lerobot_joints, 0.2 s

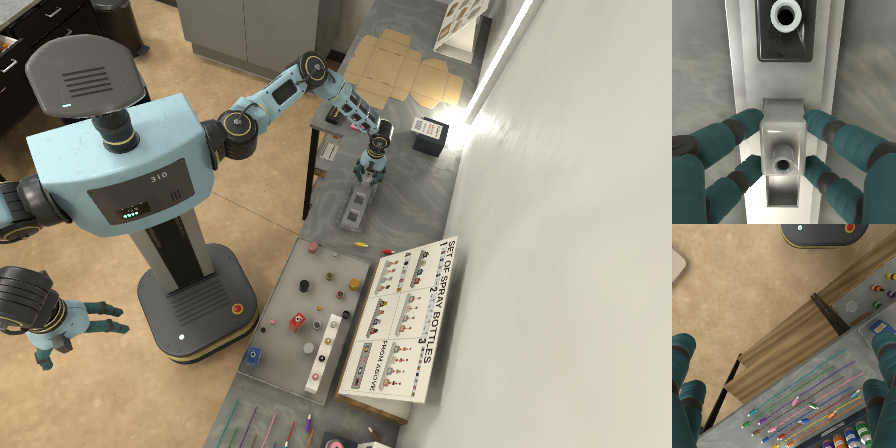R joints -19 131 45 121 132 -85 -38, 357 -201 399, 0 0 -100, 0 100 0, 112, tips 19 -66 131, 19 66 131, -19 66 131, -19 -66 131. L joints 77 119 -118 80 -74 52 -6, 107 685 64, 0 0 -100, 77 64 0, 24, tips 19 20 130, 19 -21 131, -19 -20 131, -19 20 131. Torso joints 724. Base. Camera 711 15 1198, -37 35 -86, 51 85 13
{"right_j1.pos": -19.4, "right_j2.pos": 130.7, "right_j3.pos": 44.8, "right_j4.pos": 121.4, "right_j5.pos": 131.9, "right_j6.pos": -84.7, "right_j7.pos": -37.9, "right_grip.pos": 100, "right_thumb_x.pos": 18.6, "right_thumb_y.pos": -65.8, "right_thumb_z.pos": 131.2, "right_index_x.pos": 18.6, "right_index_y.pos": 65.7, "right_index_z.pos": 131.2, "right_middle_x.pos": -18.6, "right_middle_y.pos": 65.7, "right_middle_z.pos": 131.2, "right_ring_x.pos": -18.6, "right_ring_y.pos": -65.7, "right_ring_z.pos": 131.2, "left_j1.pos": 76.6, "left_j2.pos": 119.5, "left_j3.pos": -118.3, "left_j4.pos": 80.4, "left_j5.pos": -74.2, "left_j6.pos": 52.3, "left_j7.pos": -6.2, "left_grip.pos": 21, "left_thumb_x.pos": 18.6, "left_thumb_y.pos": 19.6, "left_thumb_z.pos": 130.3, "left_index_x.pos": 18.6, "left_index_y.pos": -20.5, "left_index_z.pos": 131.0, "left_middle_x.pos": -18.6, "left_middle_y.pos": -20.5, "left_middle_z.pos": 130.9, "left_ring_x.pos": -18.6, "left_ring_y.pos": 19.7, "left_ring_z.pos": 130.7, "t1.pos": 723.9, "forward.pos": 0.0, "left.pos": 0.0, "turn_left.pos": 0.0}

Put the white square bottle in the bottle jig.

{"right_j1.pos": -19.4, "right_j2.pos": 130.8, "right_j3.pos": 44.9, "right_j4.pos": 121.4, "right_j5.pos": 132.0, "right_j6.pos": -84.7, "right_j7.pos": -37.8, "right_grip.pos": 100, "right_thumb_x.pos": 18.6, "right_thumb_y.pos": -65.8, "right_thumb_z.pos": 131.2, "right_index_x.pos": 18.6, "right_index_y.pos": 65.7, "right_index_z.pos": 131.2, "right_middle_x.pos": -18.6, "right_middle_y.pos": 65.7, "right_middle_z.pos": 131.2, "right_ring_x.pos": -18.6, "right_ring_y.pos": -65.7, "right_ring_z.pos": 131.2, "left_j1.pos": 76.7, "left_j2.pos": 119.4, "left_j3.pos": -118.5, "left_j4.pos": 80.2, "left_j5.pos": -74.1, "left_j6.pos": 52.1, "left_j7.pos": -6.3, "left_grip.pos": 8, "left_thumb_x.pos": 18.6, "left_thumb_y.pos": 8.7, "left_thumb_z.pos": 126.5, "left_index_x.pos": 18.6, "left_index_y.pos": -1.7, "left_index_z.pos": 123.6, "left_middle_x.pos": -18.6, "left_middle_y.pos": -1.9, "left_middle_z.pos": 123.7, "left_ring_x.pos": -18.6, "left_ring_y.pos": 2.3, "left_ring_z.pos": 123.8, "t1.pos": 723.8, "forward.pos": 0.0, "left.pos": 0.0, "turn_left.pos": 0.0}
